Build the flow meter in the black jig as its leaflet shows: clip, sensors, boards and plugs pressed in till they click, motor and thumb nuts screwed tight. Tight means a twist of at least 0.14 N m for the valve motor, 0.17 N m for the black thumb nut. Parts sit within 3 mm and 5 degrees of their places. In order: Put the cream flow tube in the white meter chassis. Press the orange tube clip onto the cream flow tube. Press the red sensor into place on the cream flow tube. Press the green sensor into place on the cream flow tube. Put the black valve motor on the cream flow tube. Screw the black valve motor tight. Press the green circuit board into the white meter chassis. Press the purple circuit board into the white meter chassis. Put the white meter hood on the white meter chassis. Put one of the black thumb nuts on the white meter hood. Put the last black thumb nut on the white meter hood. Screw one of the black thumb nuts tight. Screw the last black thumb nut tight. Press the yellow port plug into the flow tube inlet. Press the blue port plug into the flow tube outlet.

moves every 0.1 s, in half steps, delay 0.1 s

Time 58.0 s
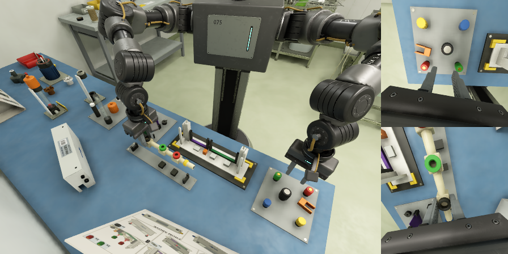C547 R459628356499600500443500418026e442541413 L579637319500600500430500571036e622546357

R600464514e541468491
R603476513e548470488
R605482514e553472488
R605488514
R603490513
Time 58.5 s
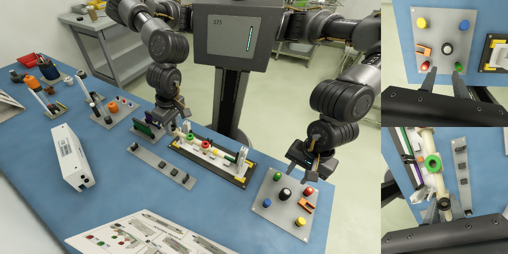C547 R485621360499600500443500418026e455534410 L579637319500600500430500571036e622546357

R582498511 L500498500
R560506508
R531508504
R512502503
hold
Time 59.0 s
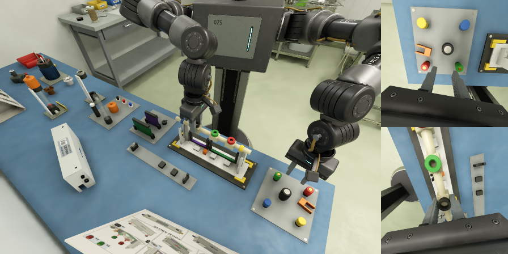C547 R501622362499600500443500418026e462535407 L579637319500600500430500571036e622545357

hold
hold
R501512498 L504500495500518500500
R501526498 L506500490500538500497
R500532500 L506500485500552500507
